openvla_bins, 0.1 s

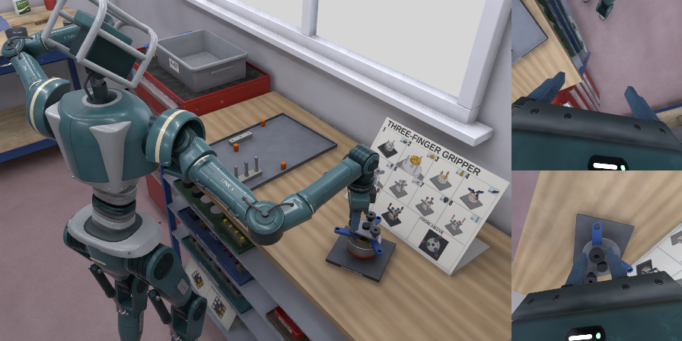R 272 138 1293, 1 80 60, 9 -60 80, 35. L -487 -299 1621, 1 80 60, -100 -1 3, 110. Base. Camera 1023, -1 -80 -60

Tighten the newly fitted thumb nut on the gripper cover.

128 128 128 128 128 128 40 128 128 128 128 128 128 255 128 128 128
